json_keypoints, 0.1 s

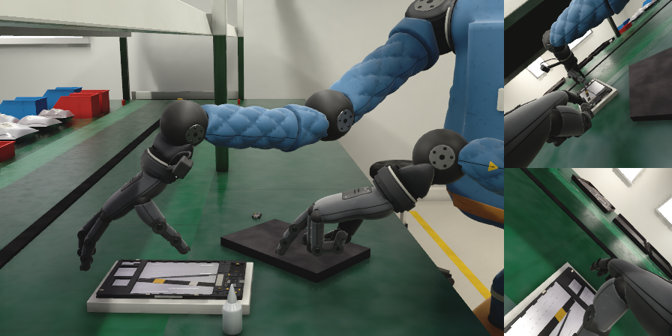R 707 -390 52, -11 4 -99, 76 -64 -11, 96, tips 17 -28 115, 31 120 115, 6 122 116, -19 121 112. L 549 -147 67, 14 -19 -97, -58 78 -23, 0, tips 35 -77 95, 30 -110 121, 6 -40 65, -13 -37 59. Camera 1128 300 380, -68 -70 -23, -71 70 -1
{"right": {"points": [720.4, -394.2, 171.5, 662.8, -352.3, 58.8, 750.8, -426.8, 45.8], "thumb": [16.8, -28.1, 114.7], "index": [30.7, 120.2, 114.7], "middle": [5.6, 121.6, 115.9], "ring": [-19.5, 121.2, 112.2]}, "left": {"points": [532.6, -124.2, 183.9, 543.0, -138.8, 64.9, 554.6, -154.4, 69.5], "thumb": [35.5, -77.2, 94.5], "index": [29.5, -110.0, 120.8], "middle": [5.6, -40.2, 64.7], "ring": [-13.0, -37.1, 59.3]}}

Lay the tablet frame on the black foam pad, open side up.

{"right": {"points": [724.1, -394.8, 171.6, 672.6, -339.1, 62.1, 754.1, -419.7, 44.2], "thumb": [16.4, -29.1, 114.5], "index": [30.8, 120.1, 114.7], "ring": [-19.0, 121.2, 112.2]}, "left": {"points": [532.1, -158.7, 156.9, 544.5, -174.0, 38.1, 556.8, -189.3, 43.0], "thumb": [35.4, -77.3, 94.5], "index": [29.2, -109.5, 120.9], "middle": [5.6, -40.2, 64.6], "ring": [-12.5, -37.2, 59.2]}}
